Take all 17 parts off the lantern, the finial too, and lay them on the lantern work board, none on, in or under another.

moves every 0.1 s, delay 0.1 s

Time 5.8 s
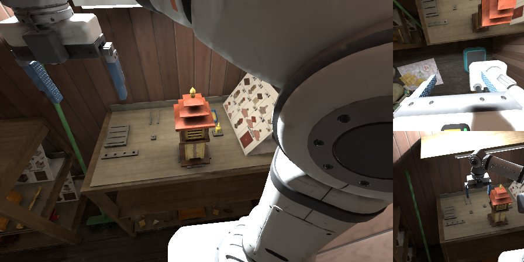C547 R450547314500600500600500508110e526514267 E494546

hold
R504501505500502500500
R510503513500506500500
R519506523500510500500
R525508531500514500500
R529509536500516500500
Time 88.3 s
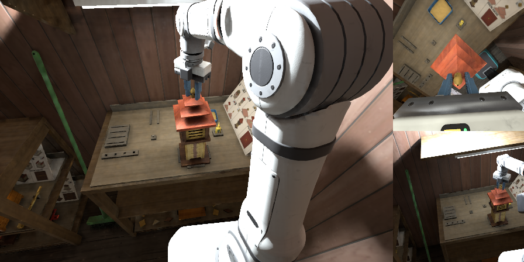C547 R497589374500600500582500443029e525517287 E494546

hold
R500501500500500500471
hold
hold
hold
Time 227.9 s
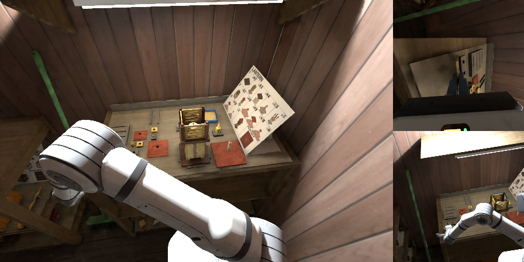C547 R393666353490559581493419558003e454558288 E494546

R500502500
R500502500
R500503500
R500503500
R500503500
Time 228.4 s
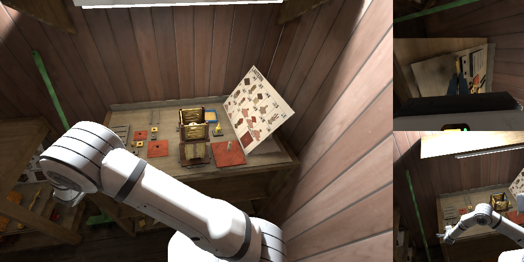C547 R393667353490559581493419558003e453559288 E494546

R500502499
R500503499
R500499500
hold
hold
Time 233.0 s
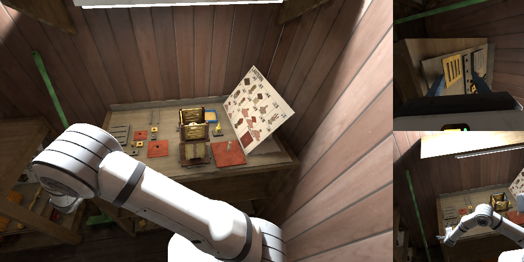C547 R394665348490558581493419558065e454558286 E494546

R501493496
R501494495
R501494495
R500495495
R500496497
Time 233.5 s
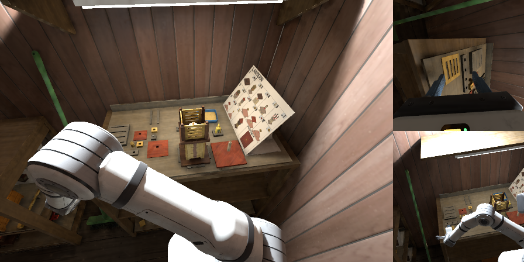C547 R394662346490558581493419558065e455555284 E494546

hold
hold
hold
R501491499500500500496
R501480498
R503469497499500500500
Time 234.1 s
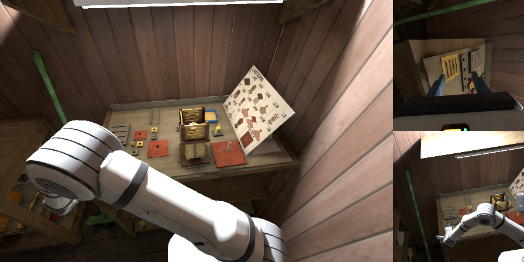C547 R394659345490558581493419558061e456554283 E494546

R507464498498500500496
R515465502494500500500
R524469505489500499496
R529471508487500498500
R530471509486500498496
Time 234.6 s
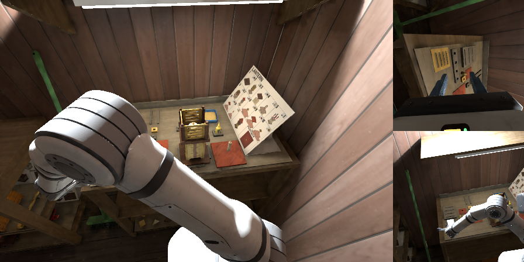C547 R401643345491567574492426566053e468540282 E494546

R530472509486500498500
R530472508486500498496
R530472506487500498500
R530471506487500498496
R531471507487500498500
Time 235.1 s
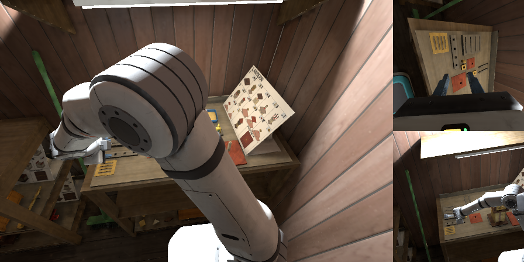C547 R417628349492583556490444582041e488527284 E494546

R531472508486500498496
R531475508487500498500
R533479507488500498496
R537485506490500498500
R540488506492500498496
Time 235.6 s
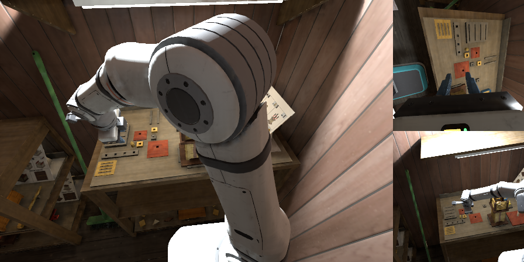C547 R433616353494593536489463592033e503521283 E494546

R541490506493500498500
R542490507493500499496
R542491507492500499500
R543490507492500498496
R542491507493501498500
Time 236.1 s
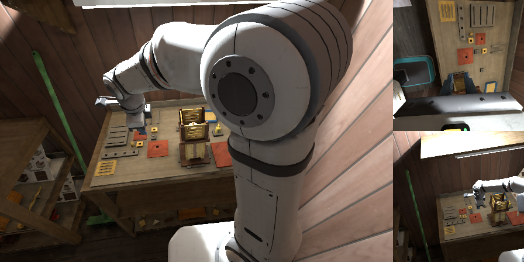C547 R454611356496597523488477597021e515517281 E494546

R542490507493501499497
R542490506493500499500
R542488506493500498500
R542489506493500498500
R543489507492500498500
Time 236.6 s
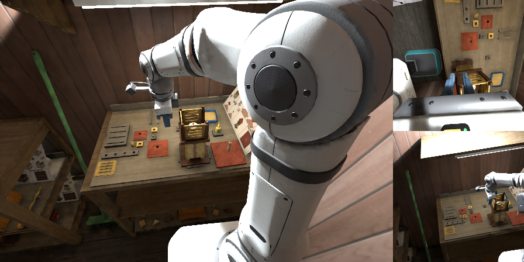C547 R476605359498599511488489599018e523516279 E494546

R543492507492500499500
R540496508494500499503
R534508508496500499500
R527520507
R516530505500501499496
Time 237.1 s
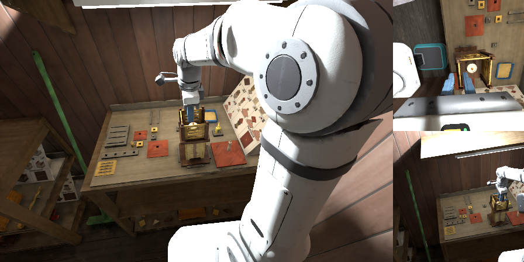C547 R496605363499600500488500599021e527516280 E494546

R506531502
R501526499
R500518499500500500497
R500509500
R500503500
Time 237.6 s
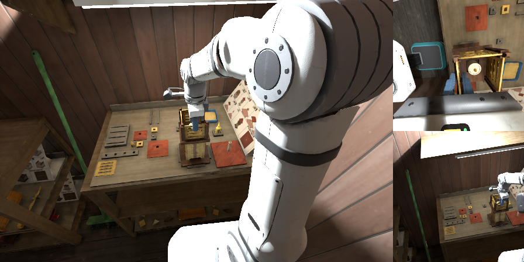C547 R499618363499600500489500599016e526517284 E494546

hold
hold
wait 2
R500500500500500500496
hold
R500500500500500500497
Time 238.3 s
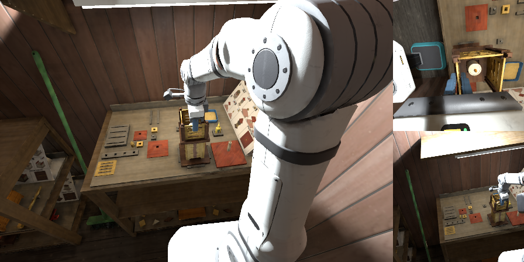C547 R499618363499600500489500599012e526517285 E494546

hold
R500500500500500500497
hold
hold
hold
R500500499500500500497
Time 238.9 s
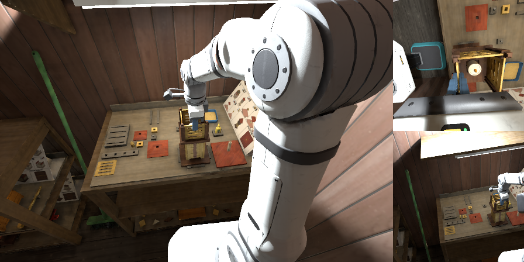C547 R499618363499600500489500599004e526517285 E494546

hold
hold
R500500500500500500506
hold
hold
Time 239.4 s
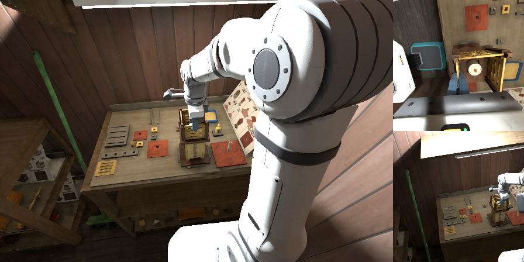C547 R499618363499600500489500599003e526517285 E494546

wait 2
R500498500
R500495500
R500493500
R500493500
R500494500
R500494500
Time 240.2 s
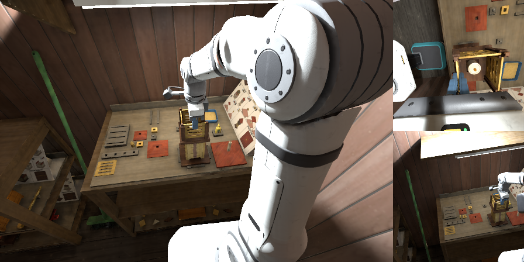C547 R499616363499600500489500599003e526517284 E494546

R500493500
R500493500
R500494500
R500494500
R500493500
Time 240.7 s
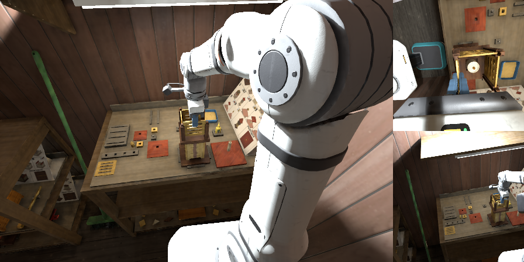C547 R499613363499600500489500599003e526516283 E494546

R500493500
R500494500
R500494500
R500493500
R501493500
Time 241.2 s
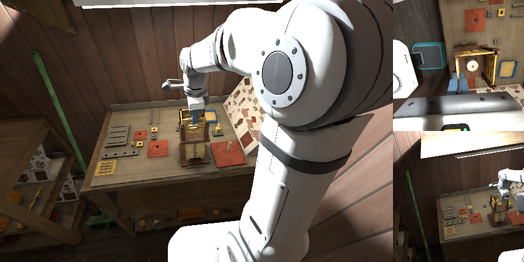C547 R499610363499600500489500599003e527516282 E494546

R500494500
R500494499
hold
hold
R500499500
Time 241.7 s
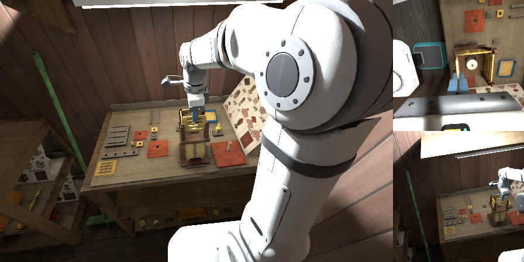C547 R499607363499600500489500599003e527516280 E494546

hold
hold
R500500500
R500499500
R500497500
R500495500
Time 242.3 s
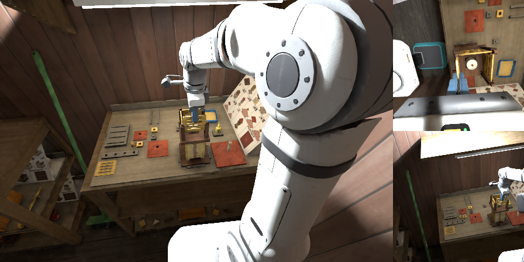C547 R499606363499600500489500599003e527516280 E494546

R500494500
R500494500
R500494500
R500494500
R500494500
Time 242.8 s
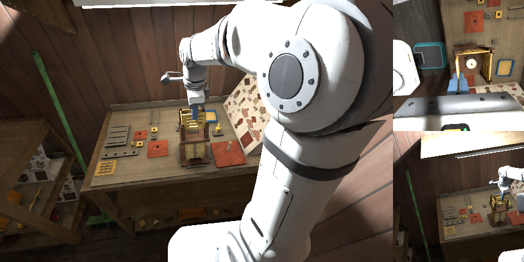C547 R499604363499600500489500599003e527516279 E494546

R500494500
R500494500
R500493500
R500493500
R500493500
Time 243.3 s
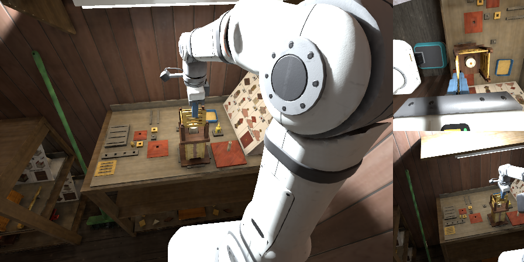C547 R499600363499600500489500599003e528515279 E494546

R500493500
R500493500
R500494500
R500494500
R500494500
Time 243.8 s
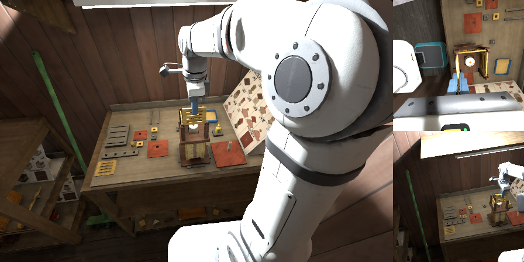C547 R499597363499600500489500599003e528515278 E494546

R500495499
hold
hold
hold
R498491500
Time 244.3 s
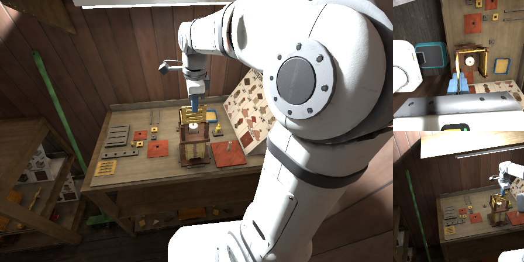C547 R499595363499600500489500599003e528515277 E494546

R494483499
R481484496
R467491494
R457495494
R455497495
